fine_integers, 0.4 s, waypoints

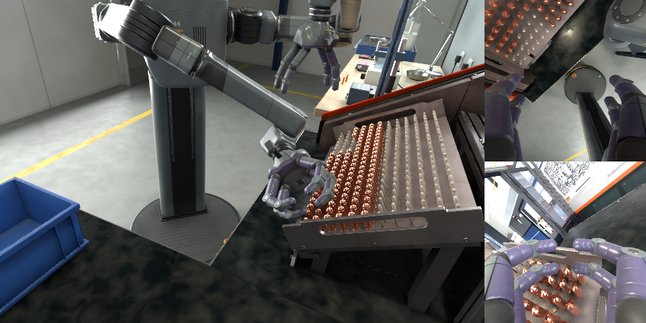R 817 93 153, 98 -21 -5, -19 -73 -66, 24, tips 22 -21 156, 22 22 156, -22 21 156, -22 -21 156. L 440 291 281, 0 0 -100, 0 -100 0, 151, tips 22 88 176, 22 -88 176, -22 -88 176, -22 88 176. Camera 1220 -228 546, -79 33 -51, 35 93 7
81691,9300,15334,-18329,9235,-19002,2377,2211,-2134,15597,2211,2163,15602,-2211,2100,15630,-2211,-2097,15616,43973,29051,28078,31413,29,-6,15130,2211,8761,17588,2211,-8768,17585,-2211,-8768,17585,-2211,8770,17584

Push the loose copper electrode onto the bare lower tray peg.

81824,9417,15007,-18328,9233,-18999,2344,2211,-2107,15665,2211,2175,15594,-2211,2092,15638,-2211,-2095,15649,43978,29026,28081,31415,22,-5,15130,2211,8761,17588,2211,-8769,17584,-2211,-8769,17585,-2211,8770,17584
